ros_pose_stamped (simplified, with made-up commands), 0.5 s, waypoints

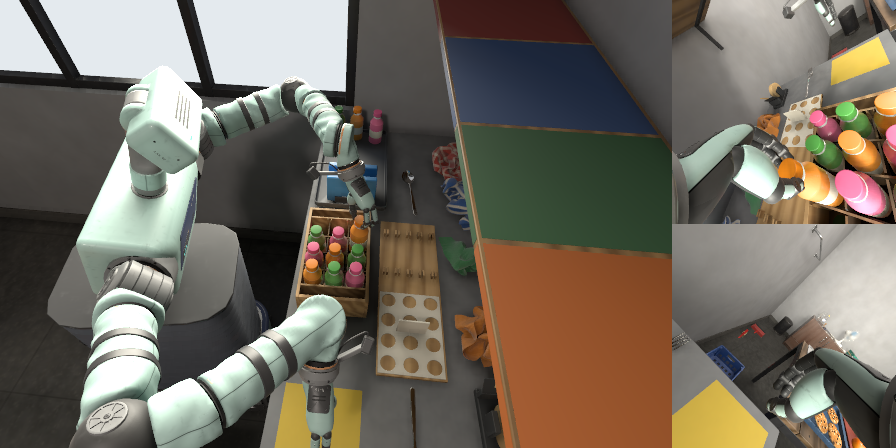R 441 -444 941, -2 -13 -99, -14 -98 13, 11, tips 13 27 105, 18 51 105, 3 52 105. L 549 0 954, 0 -1 -100, -61 80 -1, 21, tips 13 -22 104, 18 -55 105, 3 -56 105. Base. Camera 449 -569 1645, 5 63 -77, 100 -6 1
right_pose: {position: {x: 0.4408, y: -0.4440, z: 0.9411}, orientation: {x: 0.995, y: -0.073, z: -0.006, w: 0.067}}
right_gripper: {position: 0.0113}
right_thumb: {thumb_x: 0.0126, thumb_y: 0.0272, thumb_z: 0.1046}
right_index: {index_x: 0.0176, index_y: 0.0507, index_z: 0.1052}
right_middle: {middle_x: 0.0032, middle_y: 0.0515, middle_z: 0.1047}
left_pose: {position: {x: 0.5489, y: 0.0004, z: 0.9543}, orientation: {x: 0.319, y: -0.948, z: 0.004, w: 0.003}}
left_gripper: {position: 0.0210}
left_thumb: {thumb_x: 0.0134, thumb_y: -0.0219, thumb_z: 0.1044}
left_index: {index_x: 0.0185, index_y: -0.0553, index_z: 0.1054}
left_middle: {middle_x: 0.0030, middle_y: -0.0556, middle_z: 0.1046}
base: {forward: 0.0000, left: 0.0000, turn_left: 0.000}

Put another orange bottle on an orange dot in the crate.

right_pose: {position: {x: 0.4406, y: -0.4440, z: 0.9412}, orientation: {x: 0.995, y: -0.073, z: -0.005, w: 0.068}}
right_gripper: {position: 0.0106}
right_thumb: {thumb_x: 0.0124, thumb_y: 0.0273, thumb_z: 0.1046}
right_index: {index_x: 0.0173, index_y: 0.0511, index_z: 0.1046}
left_pose: {position: {x: 0.5479, y: 0.0005, z: 0.9172}, orientation: {x: 0.319, y: -0.948, z: 0.005, w: 0.004}}
left_gripper: {position: 0.0061}
left_thumb: {thumb_x: 0.0152, thumb_y: -0.0410, thumb_z: 0.0984}
left_index: {index_x: 0.0172, index_y: -0.0411, index_z: 0.1006}
left_middle: {middle_x: 0.0033, middle_y: -0.0511, middle_z: 0.1029}
